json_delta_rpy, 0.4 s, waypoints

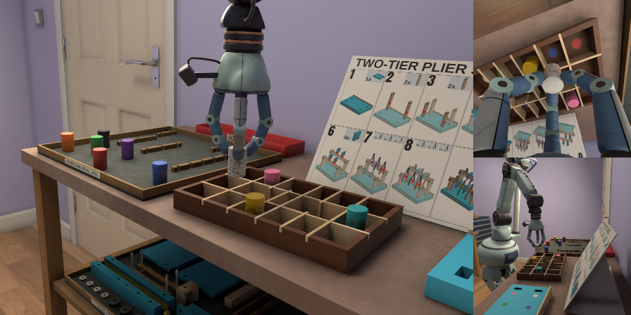R 411 -146 120, 0 1 -100, 50 87 0, 24, tips 0 -20 146, 18 11 146, -16 10 146. Base. Camera 84 -712 280, 48 84 -26, 87 -49 4

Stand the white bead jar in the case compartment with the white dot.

{"arm": {"position": {"x": 52.5, "y": -153.8, "z": -6.3}, "rotation": {"roll": -0.5, "pitch": -0.2, "yaw": 0.0}, "grip": 0.07, "thumb": {"thumb_x": 0.0, "thumb_y": 11.0, "thumb_z": -4.6}, "index": {"index_x": -12.8, "index_y": -7.8, "index_z": -6.1}, "middle": {"middle_x": 12.6, "middle_y": -7.7, "middle_z": -6.1}}}
